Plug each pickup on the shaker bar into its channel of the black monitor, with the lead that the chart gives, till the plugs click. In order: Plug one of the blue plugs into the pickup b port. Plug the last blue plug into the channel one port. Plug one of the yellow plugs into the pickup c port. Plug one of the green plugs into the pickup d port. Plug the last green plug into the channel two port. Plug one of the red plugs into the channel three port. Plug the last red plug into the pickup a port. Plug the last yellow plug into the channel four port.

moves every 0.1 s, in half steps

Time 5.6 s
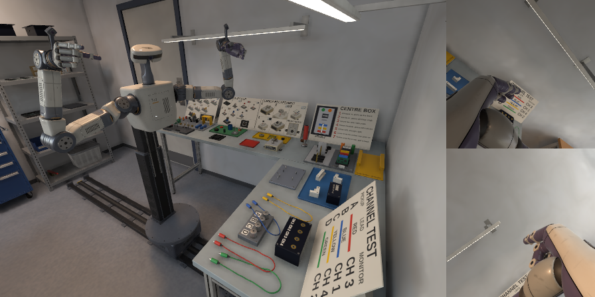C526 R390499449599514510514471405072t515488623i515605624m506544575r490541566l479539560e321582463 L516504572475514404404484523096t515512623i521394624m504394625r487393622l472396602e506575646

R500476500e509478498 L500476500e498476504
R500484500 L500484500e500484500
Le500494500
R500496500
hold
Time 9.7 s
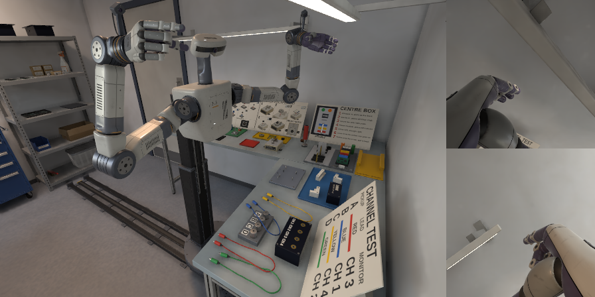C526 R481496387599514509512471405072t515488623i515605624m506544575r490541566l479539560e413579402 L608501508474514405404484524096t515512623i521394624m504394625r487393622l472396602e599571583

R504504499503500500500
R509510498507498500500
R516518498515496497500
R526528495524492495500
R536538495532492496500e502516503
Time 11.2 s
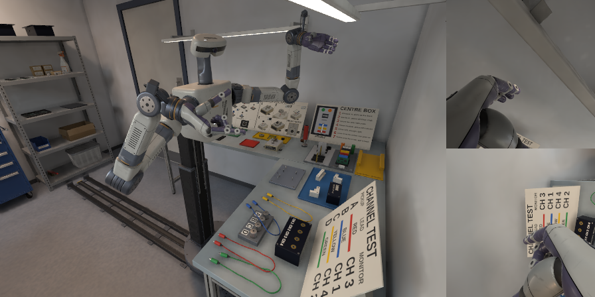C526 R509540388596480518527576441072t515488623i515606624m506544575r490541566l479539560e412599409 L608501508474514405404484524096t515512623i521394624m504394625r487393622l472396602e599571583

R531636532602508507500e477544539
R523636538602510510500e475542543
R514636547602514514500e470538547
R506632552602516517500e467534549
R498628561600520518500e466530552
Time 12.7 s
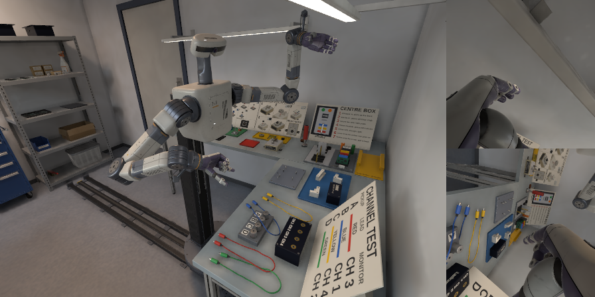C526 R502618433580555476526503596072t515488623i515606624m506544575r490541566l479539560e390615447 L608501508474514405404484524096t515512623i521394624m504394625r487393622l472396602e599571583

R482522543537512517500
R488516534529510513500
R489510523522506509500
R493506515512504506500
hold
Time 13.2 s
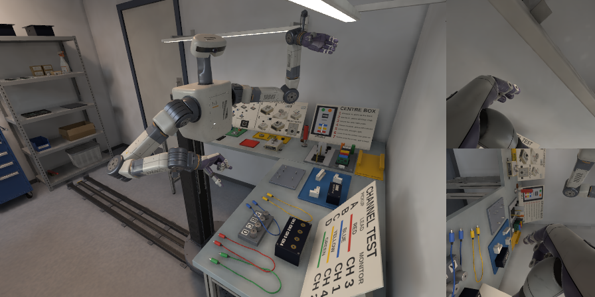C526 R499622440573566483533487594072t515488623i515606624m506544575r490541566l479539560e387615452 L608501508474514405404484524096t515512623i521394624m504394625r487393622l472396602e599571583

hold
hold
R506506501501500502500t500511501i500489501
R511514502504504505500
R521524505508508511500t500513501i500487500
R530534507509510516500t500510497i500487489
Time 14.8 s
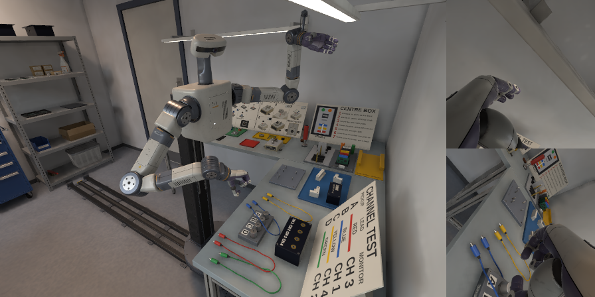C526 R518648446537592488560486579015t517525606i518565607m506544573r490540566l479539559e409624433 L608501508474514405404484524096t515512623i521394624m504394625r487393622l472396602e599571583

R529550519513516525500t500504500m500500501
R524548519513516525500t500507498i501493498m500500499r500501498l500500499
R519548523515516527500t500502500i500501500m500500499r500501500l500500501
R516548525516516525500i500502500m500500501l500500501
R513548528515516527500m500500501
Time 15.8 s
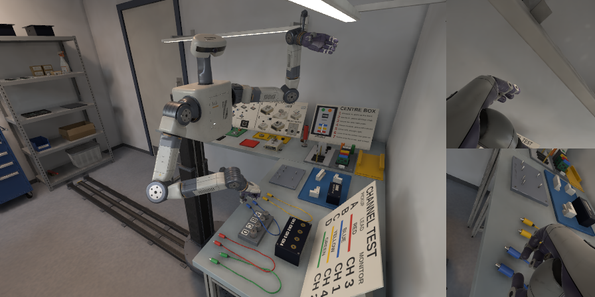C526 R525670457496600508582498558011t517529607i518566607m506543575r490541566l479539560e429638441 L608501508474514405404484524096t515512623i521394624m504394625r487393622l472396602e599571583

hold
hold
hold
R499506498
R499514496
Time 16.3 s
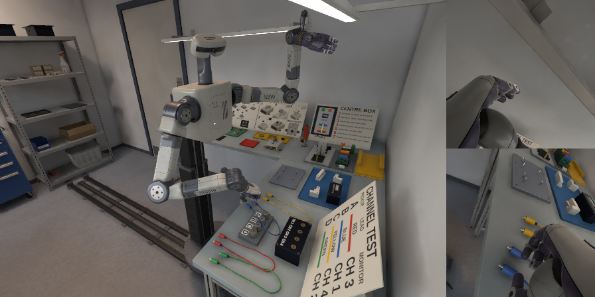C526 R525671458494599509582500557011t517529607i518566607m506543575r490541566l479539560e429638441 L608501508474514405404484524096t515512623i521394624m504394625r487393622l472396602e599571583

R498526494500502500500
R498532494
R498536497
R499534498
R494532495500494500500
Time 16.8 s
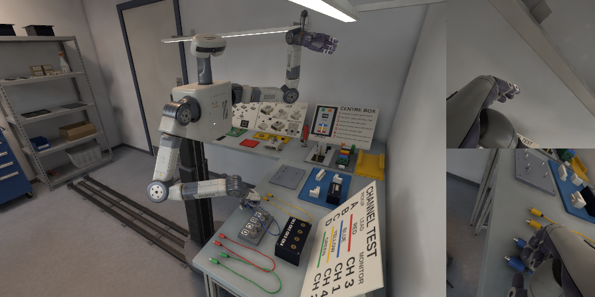C526 R524679457494599509583500556011t517529607i518566607m506543575r490541566l479539560e428639443 L608501508474514405404484524096t515512623i521394624m504394625r487393622l472396602e599571583

R488526491500492500500
R487520489500492500500
R490514493500494500500
hold
R499504498
Rt500498501
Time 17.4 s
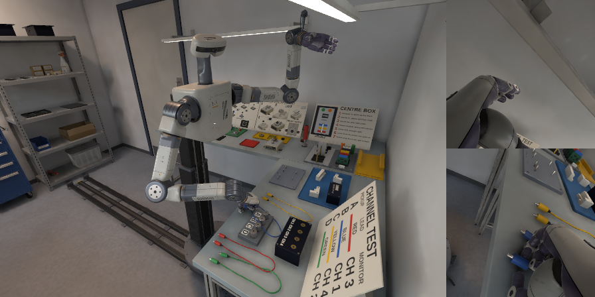C526 R522683455494599509579500561010t517530606i518566607m506543575r490541566l479539560e427638442 L608501509474514405404484524096t515512623i521394624m504394625r487393622l472396602e599571583

hold
Rt500497501i499499501
R500504500t500503501i500496501
R501504502
R501506502500498500500i500495500
R501506502t500503500i500495500
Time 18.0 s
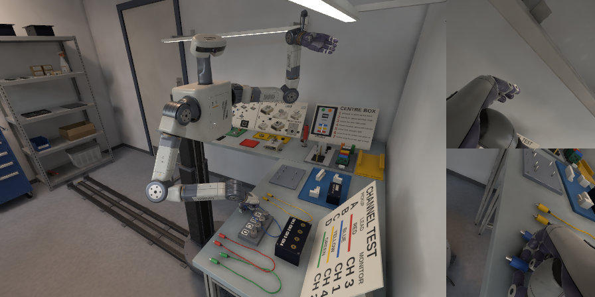C526 R522683455494599508579499561005t517532606i518561608m506543574r490541566l479539560e427638442 L608501509474514405404484524096t515512623i521394624m504394625r487393622l472396602e599571583

Ri500495500
R500504500t500498500i500495500
R495504506505500506500t500499500i500499500
R486504518514500512500t500502499i500498499m500500498r500500498l500500498
R481504524521500519500t501506498i501497498m500500497r500500497l501500497
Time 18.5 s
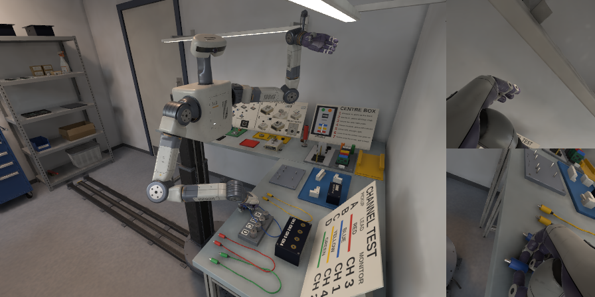C526 R521683457491599512579500561004t517532606i518558607m506543574r490541566l479539559e428638441 L608501508474514405404484524096t515512623i521394624m504394625r487393622l472396602e599571583

R481502524525500521500m500500497
R487502517520500517500t501505498i501494498m500500497r500500497l501501497
R494502509513500511500m500500497r500500497
Rm500500497l500500498
Rm500500497r500500497l500500498
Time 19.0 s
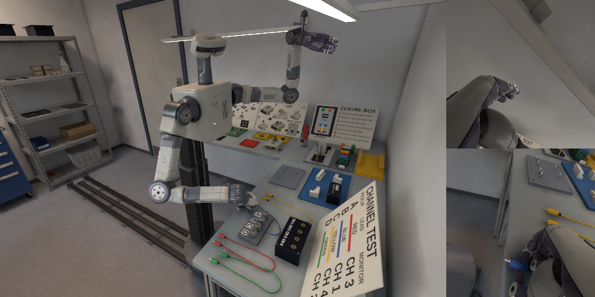C526 R518683461480595526579500561002t518534605i518558607m507544568r490540561l479540555e430639441 L608501508474514405404484524096t515512623i521394624m504394625r487393622l472396602e599571583

hold
R500500500t500506498i501493497m500500497r500500497l500501498
R500490500499500498500t501511495i502489494m500500497r499501498l500501498
R500476500496498495500t502512494i503487493
R500450497492494486500t502514493m500501498r500501499l500501499
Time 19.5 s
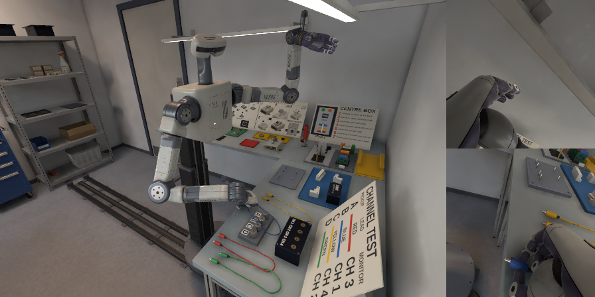C526 R518681461481595525579499562001t517534605i518557607m507544565r490541558l479541552e430638441 L608501508474514405404484524096t515512623i521394624m504394625r487393622l472396602e599571583

R502428493488492477500i503487493r500501499l500501499
R504418489483488467500
R507422485478484459500m500501499r500501499
R509430478476482453500
R511442474476482453500
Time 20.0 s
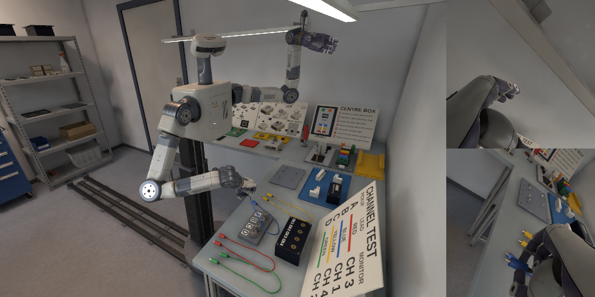C526 R521662456511599506568488572002t518535606i518557608m507545563r490542556l478542551e423634437 L608501508474514405404484524096t515512623i521394624m504394625r487393622l472396602e599571583

R514454465476482453500
R516464458474482452500
R519474449474482452500
R521482445476482453500
R524488438476482453500
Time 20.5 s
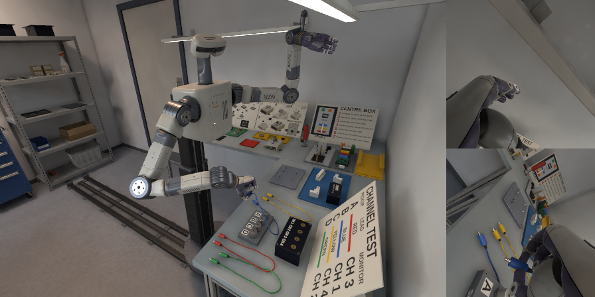C526 R527654444549586491549481585002t518535606i518557608m507545563r490542556l478542551e415629435 L608501508474514405404484524096t515512623i521394624m504394625r487393622l472396602e599571583

R525494437474484452500
R525500437474484452500
R524506442474482452500
R525512449473482453500e511522529
R525522457473482453500e521532539
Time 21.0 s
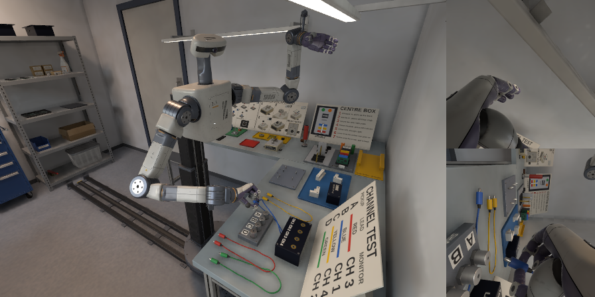C526 R533653430578561485531484594002t518535606i518557608m507545563r490542556l478542551e414630438 L608501508474514405404484524096t515512623i521394624m504394625r487393622l472396602e599571583

R525530469475484456500
R521534482480486463500
R516528491484490472500
R511518494489494481500
hold
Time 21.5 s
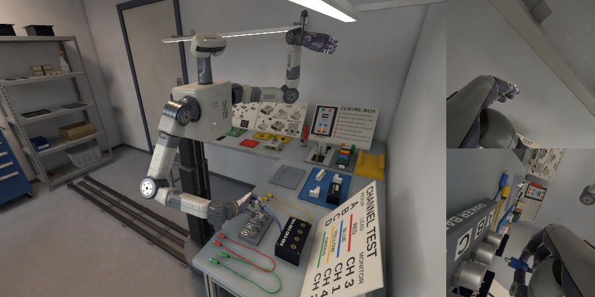C526 R539659426594533486517493598002t518535605i518557608m507545563r490542556l478542551e420637446 L608501508474514405404484524096t515512623i521394624m504394625r487393622l472396602e599571583

R502504499
hold
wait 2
R504504502
R508510501503500500500
R507514500
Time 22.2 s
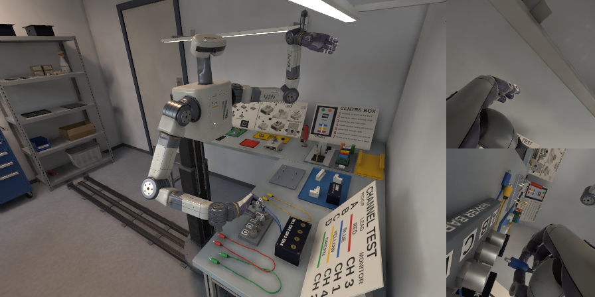C526 R540660426594533486517493598002t518535605i518557608m507545563r490542556l478542551e421637446 L608501508474514405404484524096t515512623i521394624m504394625r487393622l472396602e599571583

R504514499
R500514500
R500514500
R496512501
R494508502
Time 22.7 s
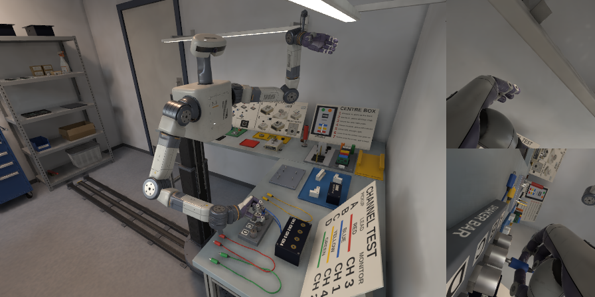C526 R540663426594533487517492598002t517535605i518557608m507545563r490542556l478542551e422638447 L608501508474514405404484524096t515512623i521394624m504394625r487393622l472396602e599571583

R491508502
R491508502
R493508500
Rt503512494i503486491r499501499
hold
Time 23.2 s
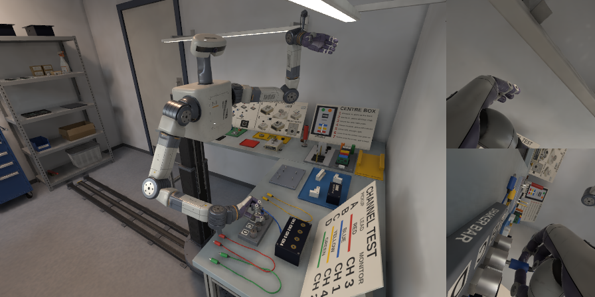C526 R539663426594532487517492598001t516535605i518557608m507545563r490543556l478542551e422638447 L608501509474514405404484524096t515512623i521394624m504394625r487393622l472396602e599571583

hold
R497512500t504518490i504482487
R498516497t504519489i504481486
R498522497t505520489i505480486
R498524497
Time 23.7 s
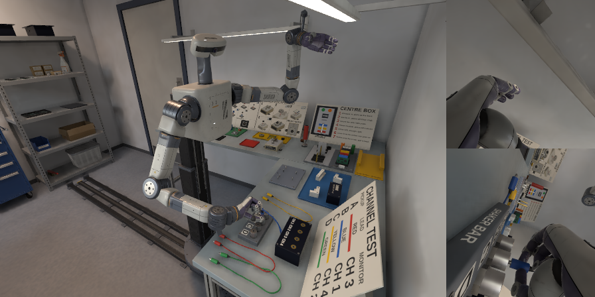C526 R539664426594532487517492598001t516536605i518557607m507545563r489543556l478542551e422638447 L608501509474514405404484524096t515512623i521394624m504394625r487393622l472396602e599571583

R498526497
R499524496
R498524497
R498524497t505519489i505480487
hold
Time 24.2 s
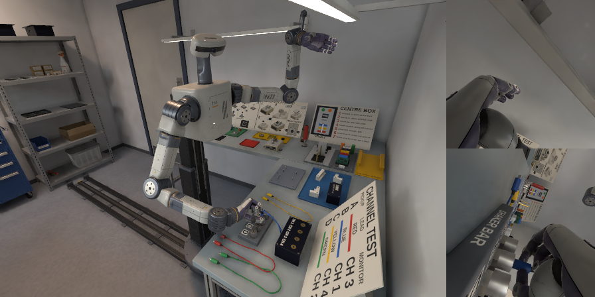C526 R539666426594532487517492598000t514536605i518558607m507545563r489543556l478542551e423639448 L607501509474514405404484524096t515512623i521394624m504394625r487393622l472396602e599571583

R500522497
hold
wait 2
R499506498
R499492498
R500492500
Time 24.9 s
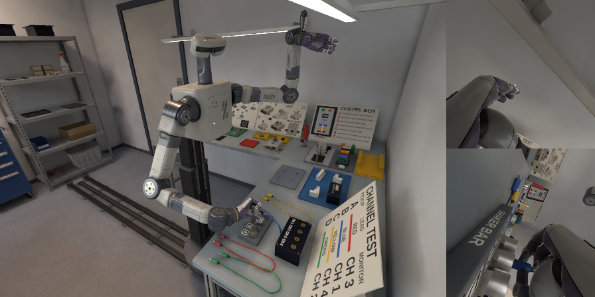C526 R539666426593533487517492598000t515536605i518558608m507545563r489543556l478542551e422638447 L608501509474514405404484524096t515512623i521394624m504394625r487393622l472396602e599571583

R500494500
hold
hold
R500496500
Rt502510495i502489494
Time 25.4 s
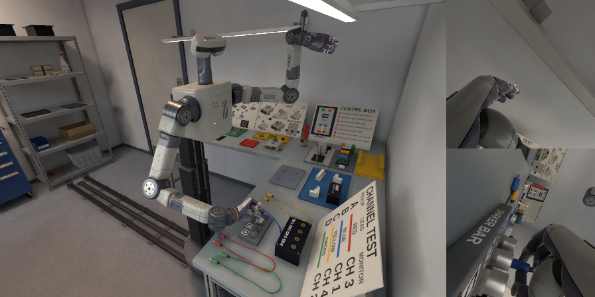C526 R539665426593533487517492598001t516536605i518557608m507545563r489543556l478542551e422638447 L608501508474514405404484524096t515512623i521394624m504394625r487393622l472396602e599571583

R500498500t499500500i500499500
Rt500498500i500502500
R498500501t500496501i500504499
R496500501t500493500i499507499m500499503r500499502l500499501
R493502500t501492500i499507499m500499506r501497503l500500503
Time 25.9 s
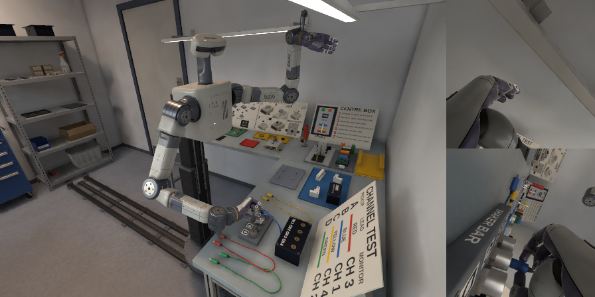C526 R539665426594532487517492598008t516531606i518562608m507545563r490543556l478542551e422638447 L608501508474514405404484524096t515512623i521394624m504394625r487393622l472396602e599571583

R486500501t501497500i499504500r500499505l500499503
R474496505m500500506r500499503l501498506
R458482506504504509500i500499500m500500505r500501505e459484505
R446464508512510523500m500499505r500499505l500500503
R451452511522514536500l500500502
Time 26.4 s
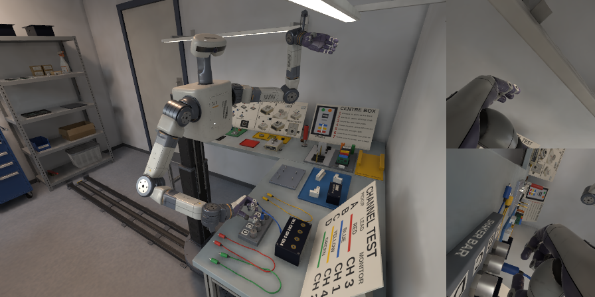C526 R532663426592537486519491598012t517528606i517566608m507544572r490541563l478539558e413634448 L608501508474514405404484524096t515512623i521394624m504394625r487393622l472396602e599571583

R468456521525516541500r500500502
R488468531525518544500r500500501
R501480542526520545500e495472456
R508490548526520545500
R515496554528518544500
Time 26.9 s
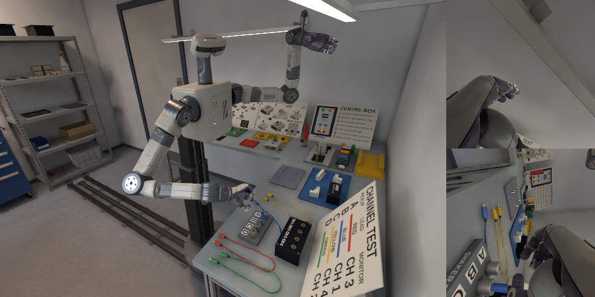C526 R527656435567572485541481589012t517528606i517566608m507543574r490540566l478539559e408626437 L608501508474514405404484524096t515512623i521394624m504394625r487393622l472396602e599571583

R520502557528518544500
R523504558526520545500
R524508559526520545500
R524510559526520545500
R524516557526518545500
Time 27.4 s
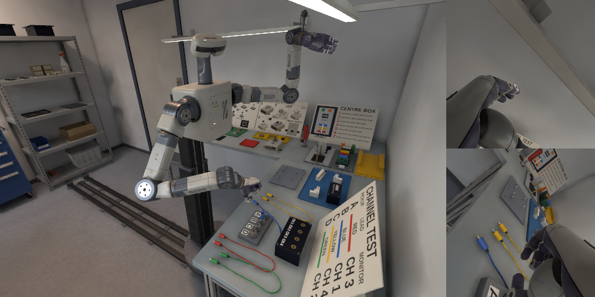C526 R531658449533594496562482577012t517528606i517566608m507543574r490540566l478539559e423632434 L608501508474514405404484524096t515512623i521394624m504394625r487393622l472396602e599571583

R522522553526518545500
R521530549526518545500
R519540543526520545500
R515550534525518541500
R511558524523516538500
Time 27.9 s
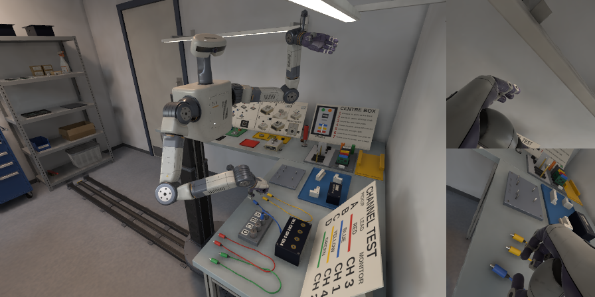C526 R534665461500599513577491564012t517528606i517566608m507543574r490540566l478539559e440638438 L608501508474514405404484524096t515512623i521394624m504394625r487393622l472396602e599571583

R506550515517512530500
R503536510511510522500
R502520506506506511500
hold
R500502500
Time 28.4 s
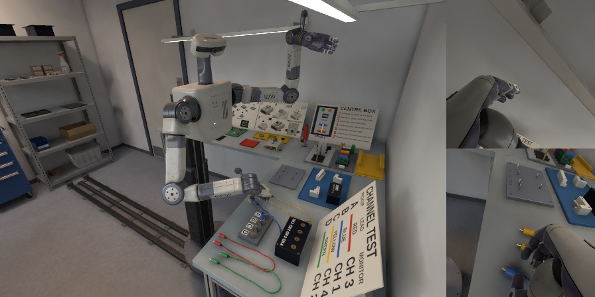C526 R535675464483595526583500556012t517528606i517566608m507543574r490540566l478539559e445640440 L608501508474514405404484524096t515512623i521394624m504394625r487393622l472396602e599571583

R499500498500500500500
hold
R500502500
R502506499
R502512499
R500520500
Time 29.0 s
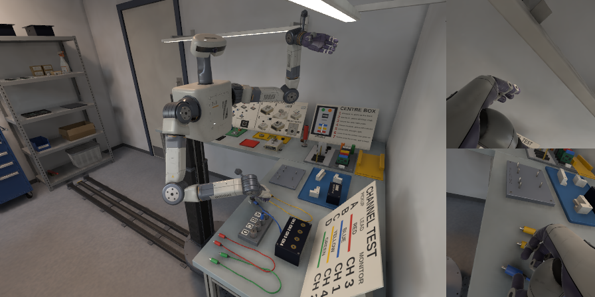C526 R535676464483595526583500556012t517528606i517566608m507543574r490540566l478539559e445640440 L608501508474514405404484524096t515512623i521394624m504394625r487393622l472396602e599571583

R499528498
R499530498
R500528500500502500500
R500520500
R500514500
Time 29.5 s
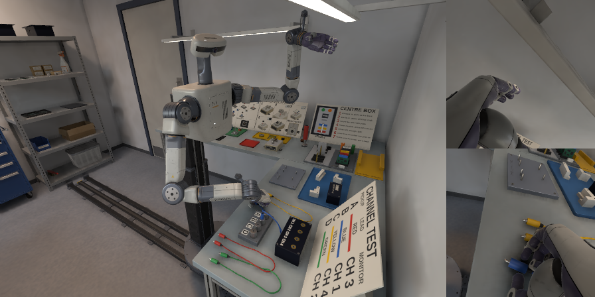C526 R535683464483595526583500556012t517528606i517566608m507543574r490540566l478539559e444641442 L608501508474514405404484524096t515512623i521394624m504394625r487393622l472396602e599571583

hold
hold
Rt500504500i500495500
R501504502500498500500
hold
R500504503t500503501i500495501
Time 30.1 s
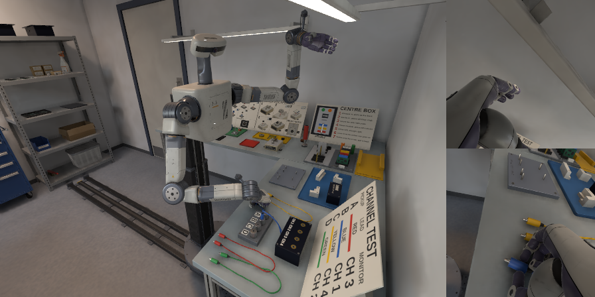C526 R535683464483595526583500556006t517531606i518561607m507543574r490540566l478539559e444641442 L608501508474514405404484524096t515512623i521394624m504394625r487393622l472396602e599571583

hold
Ri501495500
Rt500499500i500498499
Rt501503498i501496497m500500498r500500498l501500499
Rt501507496i501493495m500500497r500500497l501500497
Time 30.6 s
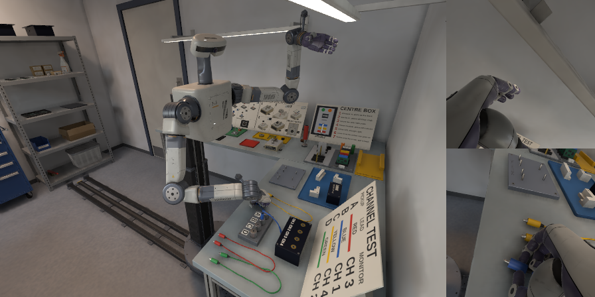C526 R535683464483595525583500556003t517532606i518558607m507543574r490540565l478539559e444641442 L608501509474514405404484524096t515512623i521394624m504394625r487393622l472396602e599571583

Rt501508497m500500497
Rt501508497i502491497m500500497r500500497l501500497
Rm500500497r500500497
R500496500t501511495i502488494m500500497l500501498
R498486501499498498500t501512494i502488493m500500497r500500497l500500498
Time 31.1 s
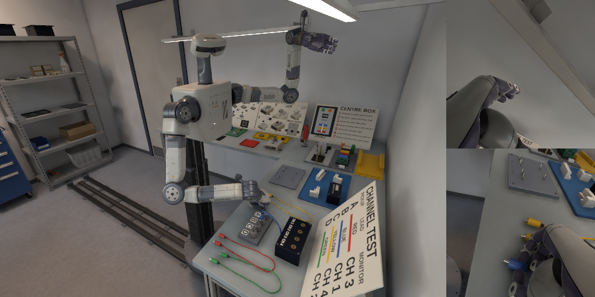C526 R535683464483595526583500556001t518534606i519557608m507543568r490540561l479540555e444641442 L608501508474514405404484524096t515512623i521394624m504394625r487393622l472396602e599571583

R502466499496496491500i502488494m500500497l500500498
R504440495491492484500t500507497i501492496m500500497r500501497l500501498
R507426490487488475500t500505498i501493497m500500497l500501498
R513418483481484464500m500501498
R519424479479482458500t501506497m500501498r500501499l500501499
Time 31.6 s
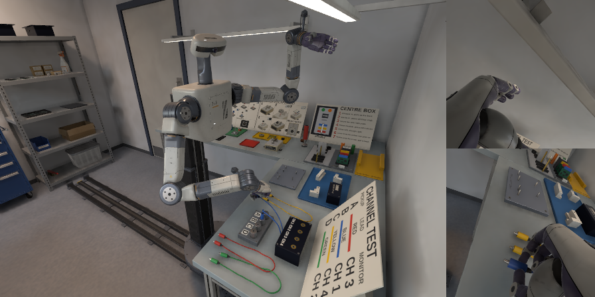C526 R537669462497599516577492563001t518534606i518557608m507544564r490541557l478541552e442639438 L608501508474514405404484524096t515512623i521394624m504394625r487393622l472396602e599571583

R521432472478482457500m500501499
R527444463478482457500r499501499
R534452452478480457500r499501499
R542464442478480457500
R546472431477480455500r500501499
